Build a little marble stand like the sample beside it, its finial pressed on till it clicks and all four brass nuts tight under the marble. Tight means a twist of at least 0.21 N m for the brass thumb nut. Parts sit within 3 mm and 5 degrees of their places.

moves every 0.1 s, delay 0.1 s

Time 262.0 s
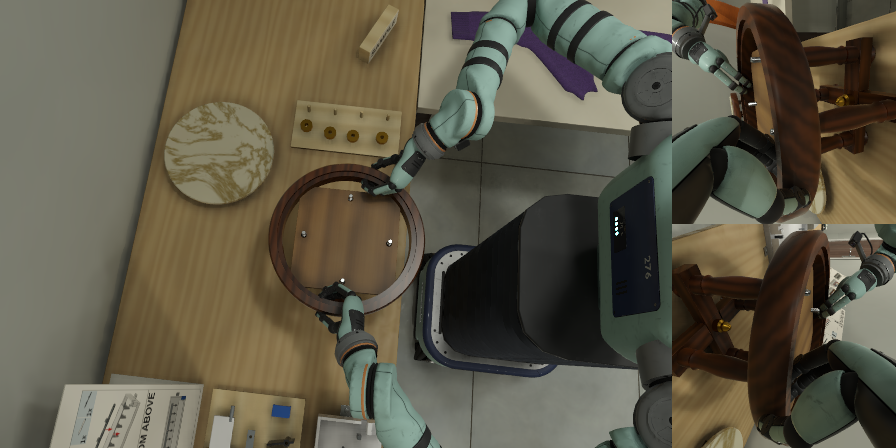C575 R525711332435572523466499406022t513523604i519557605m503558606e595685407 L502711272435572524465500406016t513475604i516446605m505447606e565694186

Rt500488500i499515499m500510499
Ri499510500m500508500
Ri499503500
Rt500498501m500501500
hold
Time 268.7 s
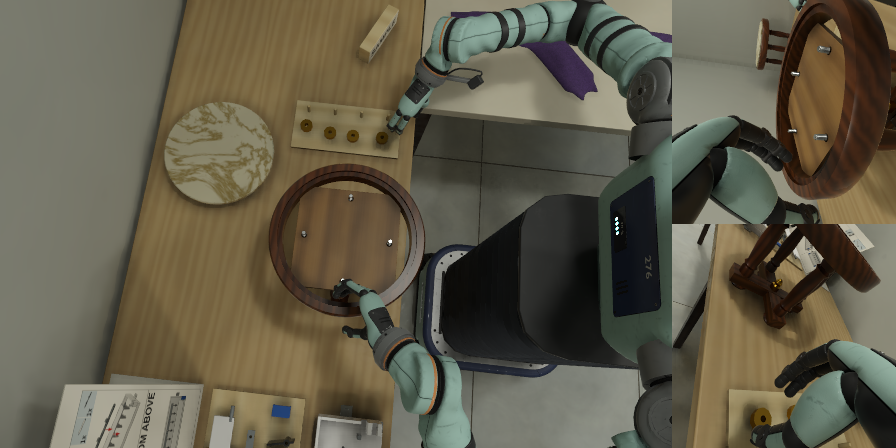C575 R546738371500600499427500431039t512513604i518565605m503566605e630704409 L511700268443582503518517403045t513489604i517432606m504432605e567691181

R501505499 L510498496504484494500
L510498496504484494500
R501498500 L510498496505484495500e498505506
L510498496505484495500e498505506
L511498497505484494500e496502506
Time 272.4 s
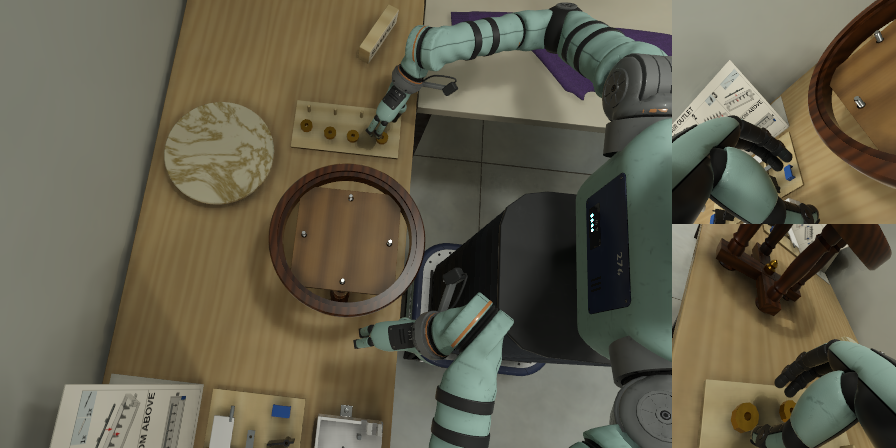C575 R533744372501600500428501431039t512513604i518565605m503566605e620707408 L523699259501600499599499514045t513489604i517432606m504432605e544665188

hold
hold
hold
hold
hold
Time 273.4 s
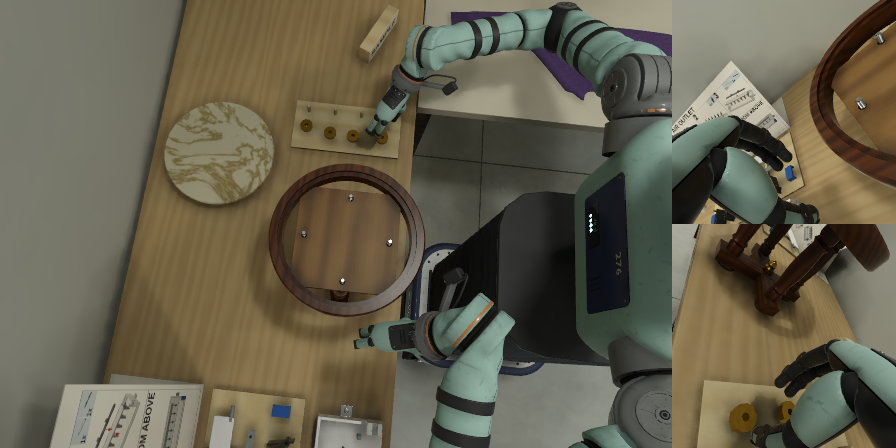C575 R535743372500600500428500431039t512513604i518565605m503566605e620707408 L526698259500600500599500514045t513489604i517432606m504432605e544665188

Rt500492501i501510502m501505501
Rt500483501i501517501m501514501
Rt500479499i502517499m502520500
Rt500484498i502514497m502519499
hold
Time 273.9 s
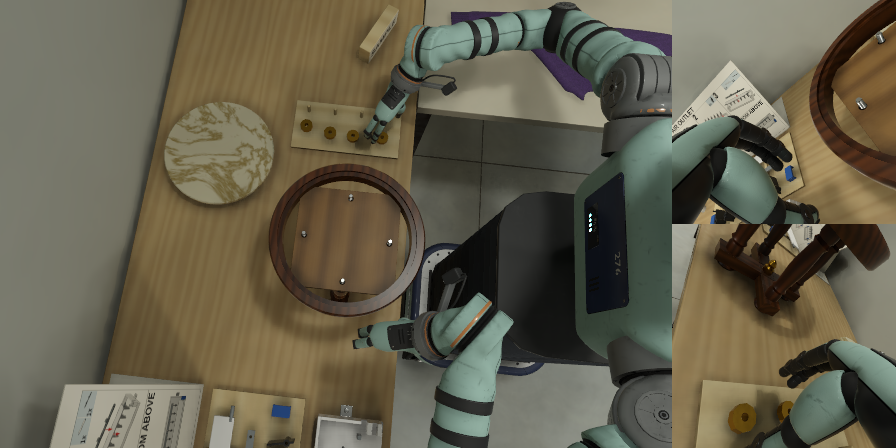C575 R535743372500600500428500431074t512495605i519583606m504582606e620707408 L526698259500600500599500514045t513489604i517432606m504432605e544665188

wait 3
Rt500499500
Lt500502500i501498500
Lt500508501i501491501m500494501
Lt500515501i502484500m501487501
Lt500518499i502483499m501481500
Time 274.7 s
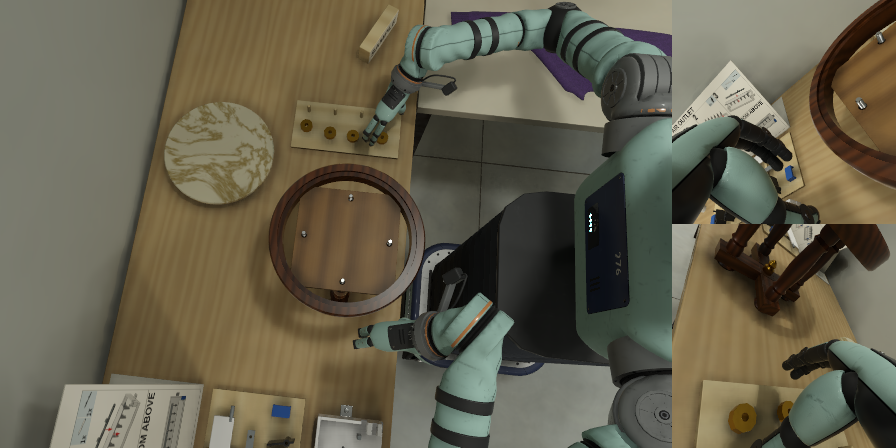C575 R535743372500600500428500431081t512489603i520589604m506590605e620707408 L526698259500600500599500514049t513492605i518429606m504431606e544665188

Lt500514498i502488498m501484499
Li501494498
hold
hold
hold
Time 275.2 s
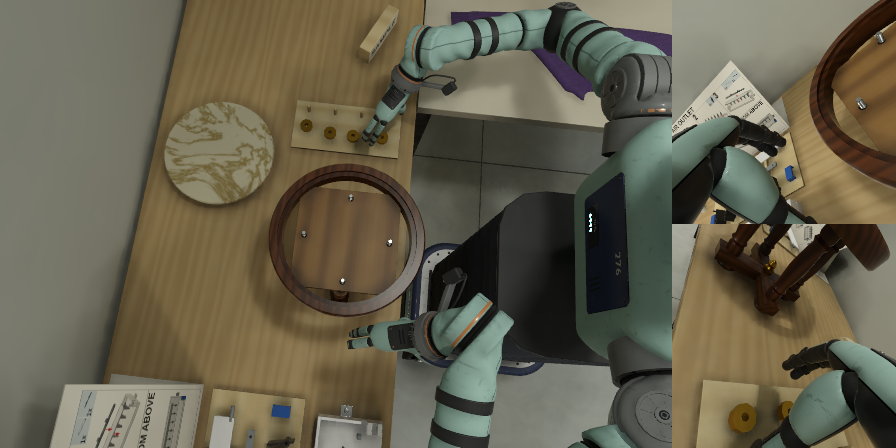C575 R535743372500600500428500431081t512489603i520589604m506590605e620707408 L526698259500600500599500514081t512510603i520412604m505411605e544665188

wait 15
Rt500503501i500496501m500498500 Lt500494501i500504501m500501500
Rt500509501i500489501m500493500 Lt500488501i500511501m500507500
Rt500513501i500484501m500488500 Lt500484501i500515501m500512500e500496500
Rt500512500i500487500m500488500 L501498499t500487500i500513500m501512500
Rt500511500i500488500m500488500 Lt500488500i500512500m501512500
R501498499t500512500i500494500m500488500 Lt500493500i500505500m500512500
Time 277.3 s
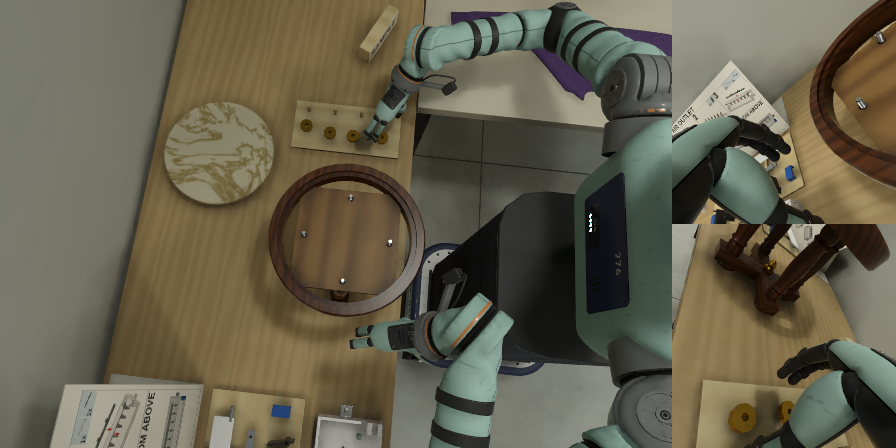C575 R535743372500600500428500431060t513503604i520573605m506578605e620707408 L526698259500600500599500514057t513494604i520427605m505422605e544663188

Rt500506500i500495500m500489500 Lt500494500i500505500m500511500
Rt500505500i500497500m500495500 Li500504500m500505500
Rt500501500i500498500m500499500 Li500501500m500500499
Rt500506500i499496500m500499500 Lt500493500i500503500m500501500
Rt500502500i500499500 Lt500501500i500501500m500501500
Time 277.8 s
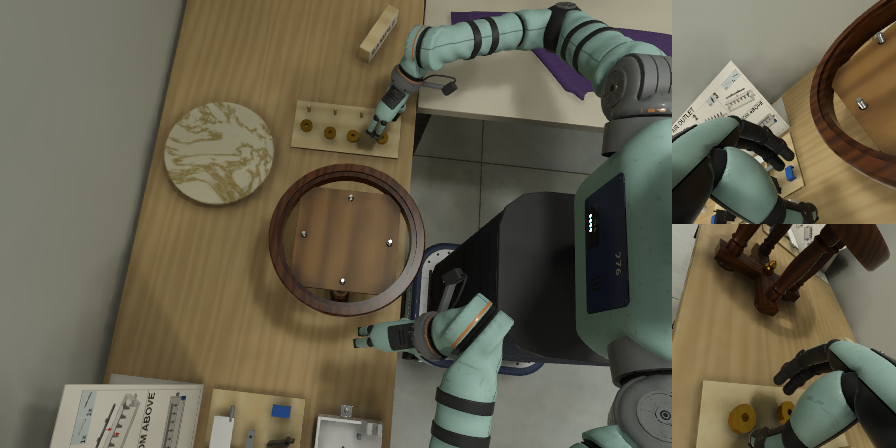C575 R535743372500600500428500431043t513511605i520566605m506567605e620707408 L526698259500600500599500514042t513488604i520433605m506433605e544663188

Rt500504500i500497500m500496500 Lt500496500i500504500m500504500
Rt500499500i500501500m500499500 Lt500502500i500501500m500501500
R501502500 Li500499500
R501507499 L501499500i500499500e500496500
R501508499 Le500495500
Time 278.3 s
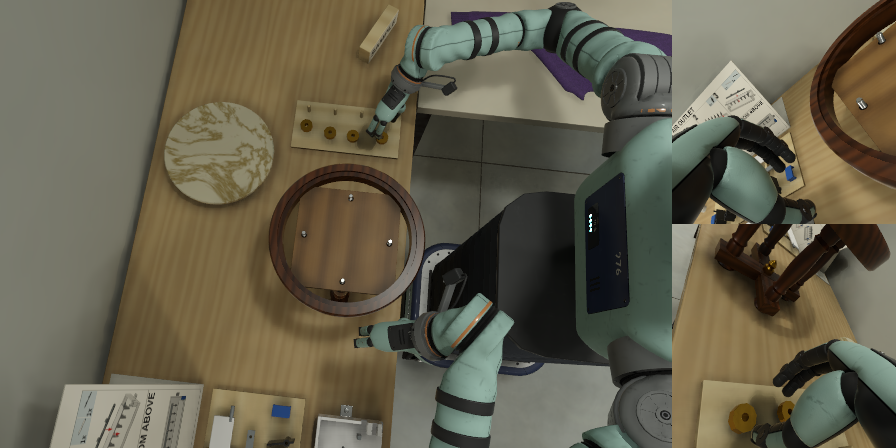C575 R535743372500600500428500431038t513514605i520565605m506565605e620707408 L526698259500600500599500514038t513486604i520435605m505435605e544663188

R501508499
R501508499
R501508500 L501499499
R501510500
R501512499
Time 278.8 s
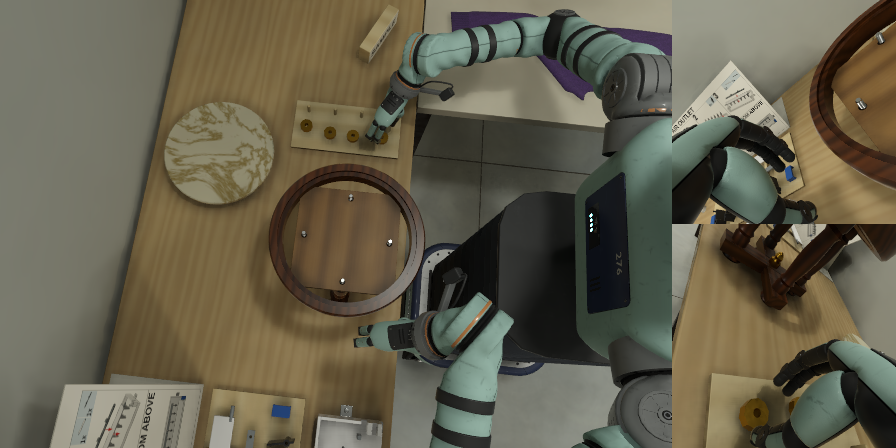C575 R535749372500600500428500431040t512513605i520565605m506565605e621709406 L526698259500600500599500514039t512486604i520435605m505435605e544662188

R501514499
R501515499
R501509499
R501502499
hold
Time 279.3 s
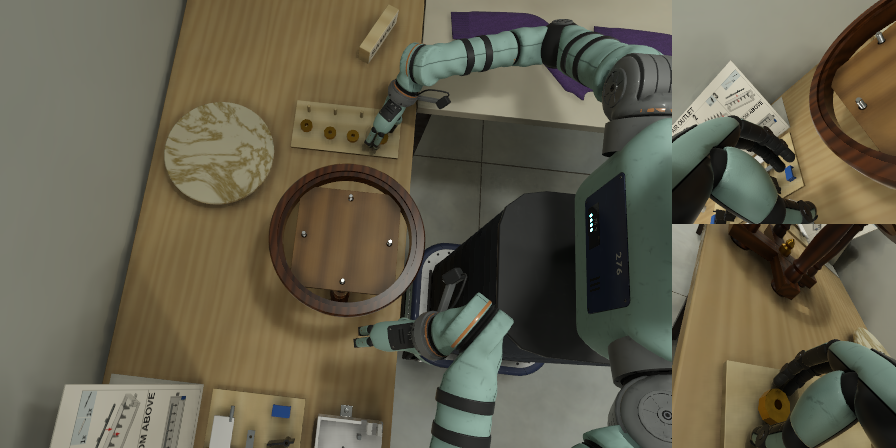C575 R535756372500600500428500431040t512513605i520565605m506565605e622713403 L526698259500600500599500514039t512486604i520435605m505435605e544662188

hold
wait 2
R500498500
R499498500
L500498499
hold
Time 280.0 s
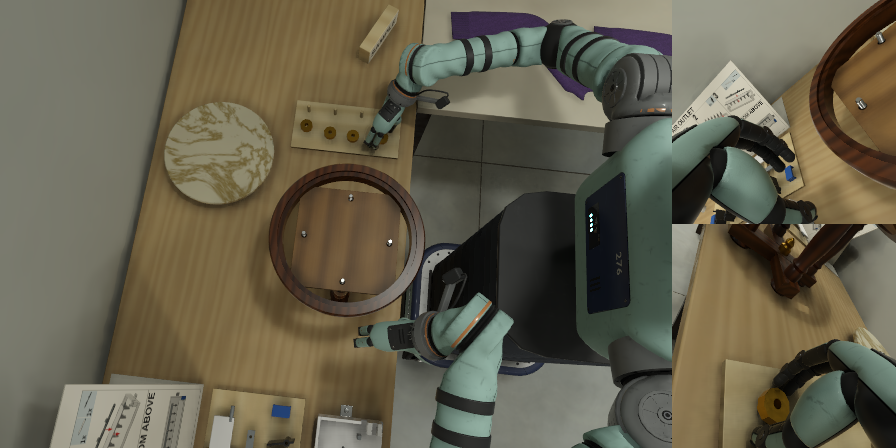C575 R535757372500600500428500431040t512513605i520565605m506565605e621713403 L526698259500600500599500514039t512486604i520435605m505435605e544662188

hold
Rt500502500i500499500m500498500
Rt500507500i500493500m500492500
Rt500512500i500488500m500488500
Rt500512500i500488500m500488500
Rt500501500i500499500m500499500
Rt501505498i500501499m500499498
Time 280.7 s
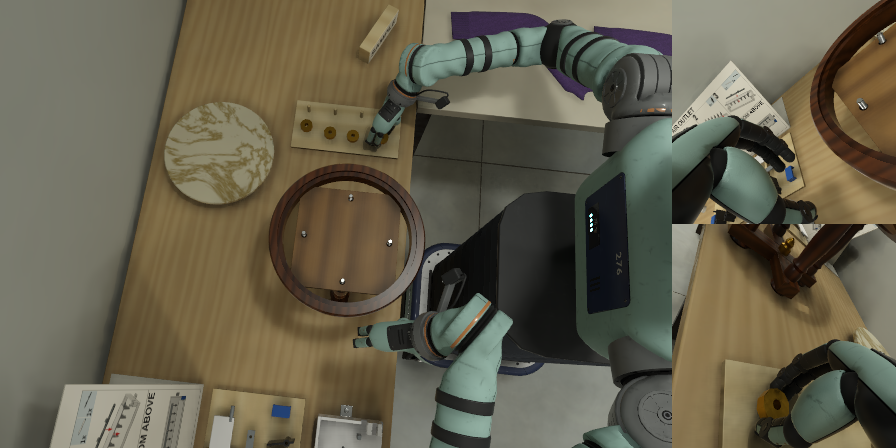C575 R535757372500600500428500431023t512520605i520556606m506557606e621713403 L526698259500600500599500514039t512486604i520435605m505435605e544662188

Rt501511496i499499498m499496497
Rt501513496i499496498
R501497500t501512497i499493499m500492498
R501489500500499500500
R501479499500498500500t500509498i500494499m500493498
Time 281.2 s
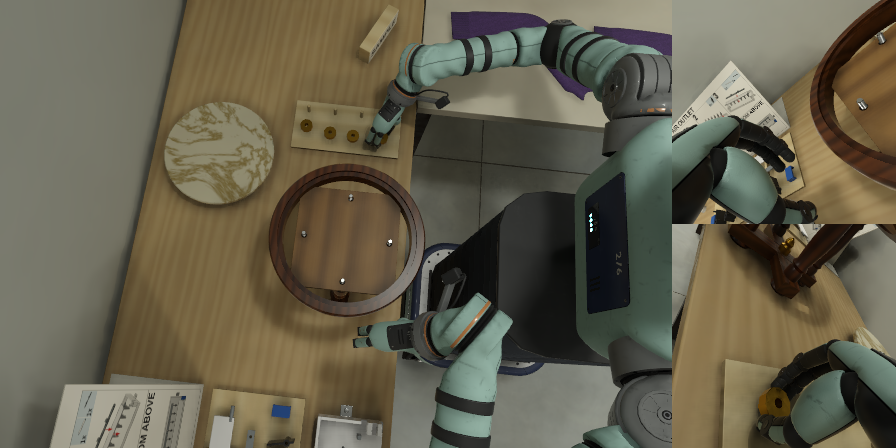C575 R535756372500600500428500431022t513523604i520557605m505557605e621713403 L526698259500600500599500514039t512486604i520435605m505435605e544662188

R500466498500493500500t500507498i500496499m500495498e491487511
R500455498500487500500
R500450497500483500500t500509498m500494498
R500448497500482500500t500511497i499496499
R500447497499482500500t500513497m499494498
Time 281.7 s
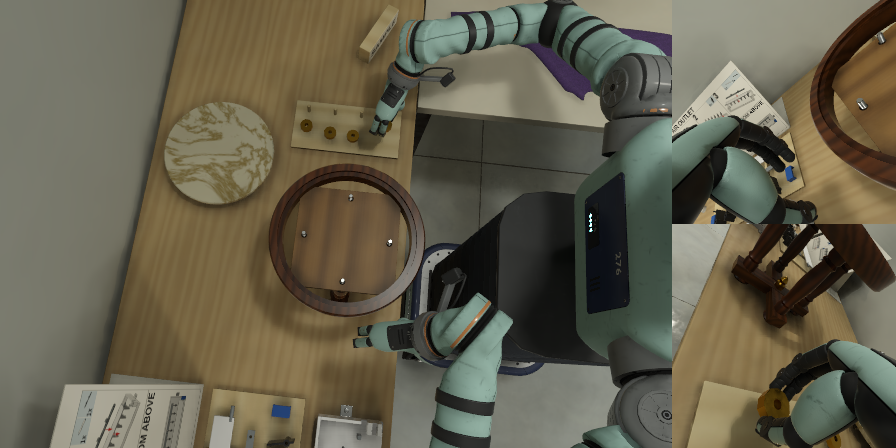C575 R535737371500600501441500419023t513521604i520556605m506556605e616702411 L526698259500600500599500514039t512486604i520435605m505435605e544662188

R500447497499482499500e477470511
R499448495500482499500i499495499m500493498e474471507
R498450491500482500500e472472504
R496456481500483500500
R492465469499483500500
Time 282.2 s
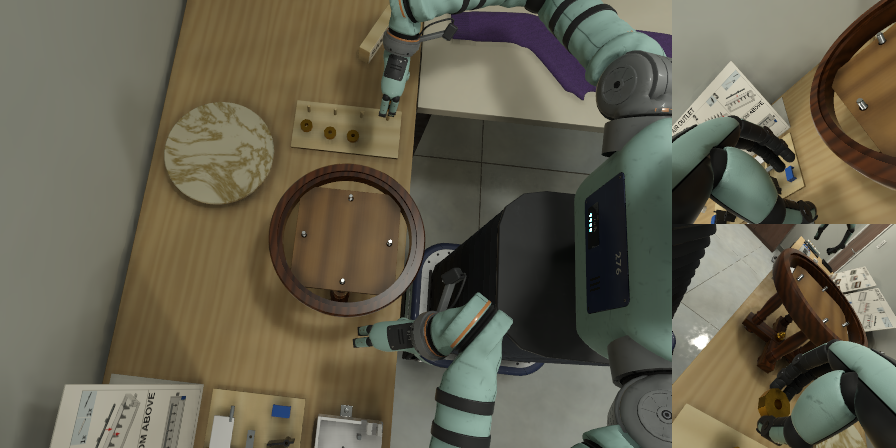C575 R534710369500600501471500404022t512522604i520556605m506557605e603686416 L526698259500600500599500514039t512486604i520435605m505435605e544662188

R489477459499486500500 L501499499
R488489453500489500500
R488496450500491500500
R488498449499492500500e461509470
R488499450499491500500e463509467
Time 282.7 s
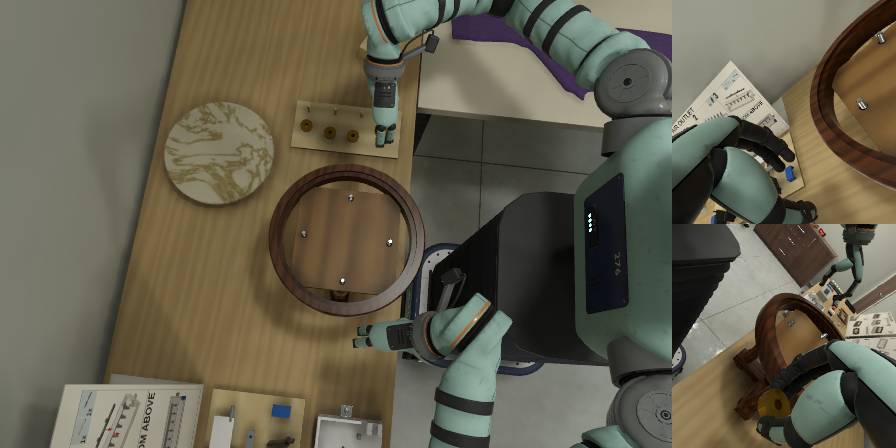C575 R528700347500600501496501400022t512522604i520556605m506557606e581681408 L526698259500600499599500514039t512486604i520435605m505435605e544662188

R488500450499491501500e465506465
R488499450499492501500e467504463
R488499450500492501500e469502460
R487499450500492501500
R487499450499492501500
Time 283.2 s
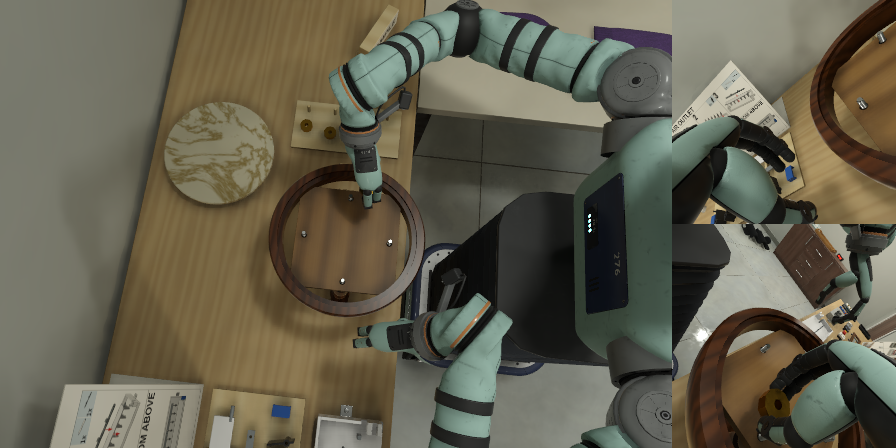C575 R520700319501600501513501401022t512522604i520556605m506557606e562683388 L526698259500600499599500514039t512486604i520435605m505435605e544662188

R488500450499492501500m499492497
R488500450499492501500
R488500451499492501500
R489501454499493501500
R493508468499495501500
